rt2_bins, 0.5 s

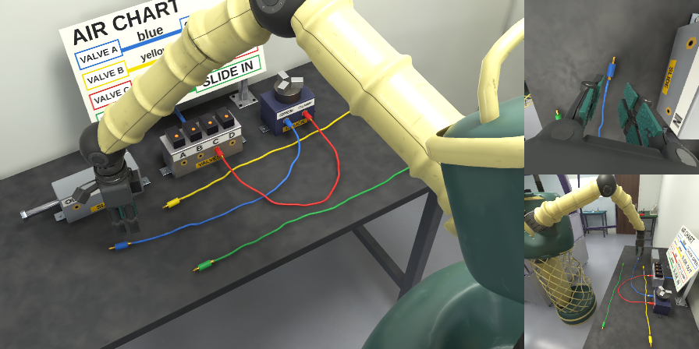R 837 -64 86, 0 0 -100, 85 -53 0, 35. Base. Camera 60 306 1131, 46 -47 -75, -73 -69 -2

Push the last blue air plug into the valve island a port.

0 128 134 116 127 129 131 174 128 128 128
